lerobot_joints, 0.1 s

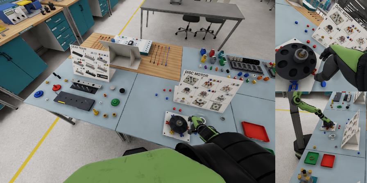R joints -37 43 96 -30 60, 270 -436 73, 0 -2 -100, 91 -42 1, 58, tips 15 10 124, 23 83 125, 6 83 125, -10 40 66. Torso joints 914. Base. Head -10 56. Camera 120 -13 856, 55 -10 -83, -18 -98 0
{"j1.pos": -37.5, "j2.pos": 42.8, "j3.pos": 96.0, "j4.pos": -29.6, "j5.pos": 60.0, "grip.pos": 60, "thumb_x.pos": 15.1, "thumb_y.pos": 10.3, "thumb_z.pos": 124.3, "index_x.pos": 23.5, "index_y.pos": 83.0, "index_z.pos": 125.3, "middle_x.pos": 6.4, "middle_y.pos": 83.3, "middle_z.pos": 125.3, "ring_x.pos": -9.7, "ring_y.pos": 40.0, "ring_z.pos": 66.0, "t1.pos": 913.6, "forward.pos": 0.0, "left.pos": 0.0, "turn_left.pos": 0.0, "pan.pos": -10.2, "tilt.pos": 56.2}

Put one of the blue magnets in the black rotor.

{"j1.pos": -38.1, "j2.pos": 43.6, "j3.pos": 90.1, "j4.pos": -23.9, "j5.pos": 62.1, "grip.pos": 53, "thumb_x.pos": 15.1, "thumb_y.pos": 17.7, "thumb_z.pos": 123.8, "index_x.pos": 23.5, "index_y.pos": 79.7, "index_z.pos": 125.3, "middle_x.pos": 6.3, "middle_y.pos": 80.0, "middle_z.pos": 125.3, "ring_x.pos": -9.7, "ring_y.pos": 40.0, "ring_z.pos": 66.1, "t1.pos": 913.5, "forward.pos": 0.0, "left.pos": 0.0, "turn_left.pos": 0.0, "pan.pos": -10.2, "tilt.pos": 56.2}
